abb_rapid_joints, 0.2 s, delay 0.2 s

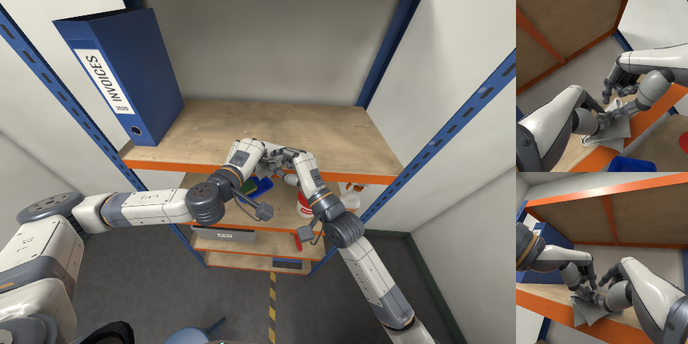R joints 1 25 -22 126 -154 11 -159, 448 -9 1350, 61 71 -35, 50 0 87, 6, tips 15 32 125, 15 64 126, 6 44 74, -10 40 66, -21 39 60. L joints 59 47 -78 135 -11 -65 80, 468 22 1336, 66 -27 -71, -66 24 -71, 0, tips 15 -39 125, 16 -56 127, 7 -44 64, -10 -42 57, -21 -41 52. Torso joints 876. Camera 119 7 1666, 67 6 -74, 8 -100 0
T_ROB_R: MoveAbsJ [1.0,24.6,-22.3,126.5,-154.4,11.3,-158.7], vmax, fine, tool0;
T_ROB_R: g_MoveTo 6.0;
T_ROB_R: Set_thumb [15.3,32.5,124.6];
T_ROB_R: Set_index [15.0,63.5,125.9];
T_ROB_R: Set_middle [6.2,43.5,74.1];
T_ROB_R: Set_ring [-9.5,40.3,65.7];
T_ROB_R: Set_little [-21.0,39.0,59.6];
T_ROB_L: MoveAbsJ [59.3,46.9,-78.2,134.8,-10.7,-64.7,80.1], vmax, fine, tool0;
T_ROB_L: g_MoveTo 0.0;
T_ROB_L: Set_thumb [14.6,-38.7,125.1];
T_ROB_L: Set_index [16.1,-55.8,126.7];
T_ROB_L: Set_middle [6.7,-44.3,64.3];
T_ROB_L: Set_ring [-9.9,-42.3,57.5];
T_ROB_L: Set_little [-21.3,-40.9,52.2];
Set_torso [876.2];

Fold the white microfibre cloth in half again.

T_ROB_R: MoveAbsJ [-3.7,29.7,-17.8,132.5,-152.3,11.4,-156.6], vmax, fine, tool0;
T_ROB_R: g_MoveTo 4.7;
T_ROB_R: Set_thumb [15.3,32.6,124.6];
T_ROB_R: Set_index [15.5,61.1,125.9];
T_ROB_R: Set_middle [6.1,43.7,73.4];
T_ROB_R: Set_ring [-9.6,40.4,65.1];
T_ROB_R: Set_little [-21.2,38.9,59.5];
T_ROB_L: Set_thumb [15.5,-49.0,122.0];
T_ROB_L: Set_index [18.0,-43.3,122.6];
T_ROB_L: Set_middle [6.7,-44.3,65.2];
T_ROB_L: Set_ring [-10.1,-42.4,57.1];
T_ROB_L: Set_little [-20.9,-40.8,52.8];
